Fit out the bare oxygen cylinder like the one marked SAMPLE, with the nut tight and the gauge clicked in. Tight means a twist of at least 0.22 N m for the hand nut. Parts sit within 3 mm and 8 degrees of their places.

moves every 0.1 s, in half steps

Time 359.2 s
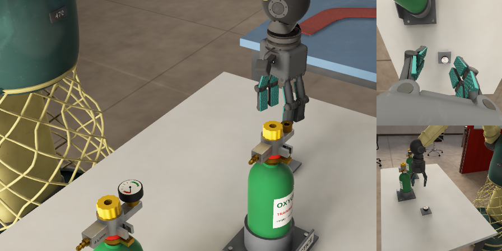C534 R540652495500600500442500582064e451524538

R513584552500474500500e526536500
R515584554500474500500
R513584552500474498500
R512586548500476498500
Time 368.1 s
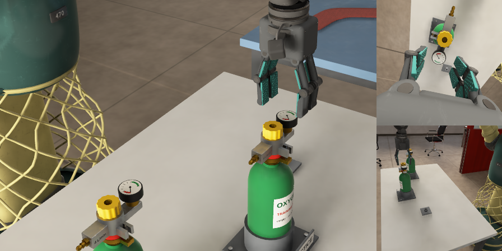C534 R537621460502600499423503564064e439520517

R496442497
R498456500e486486500
R502472502
R502488502
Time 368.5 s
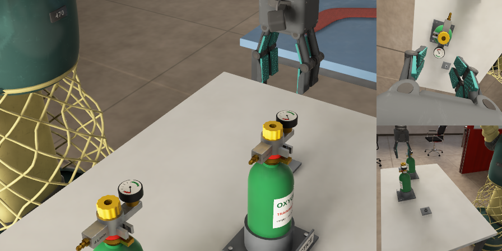C534 R537611460502600499423503563064e436517517

hold
R500500500
hold
hold
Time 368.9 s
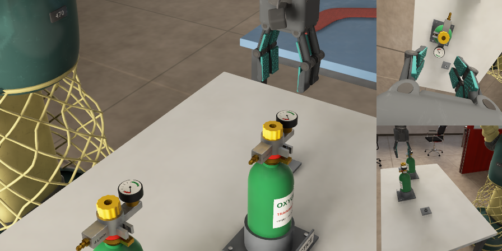C534 R537611460502600499423503563064e436517518

hold
hold
hold
hold
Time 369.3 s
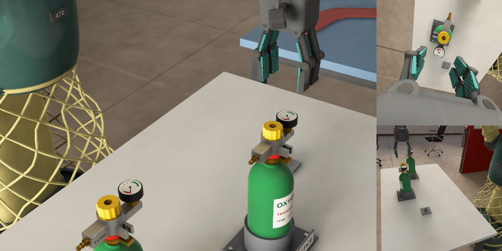C534 R537611460502600499423503563064e436517517

done
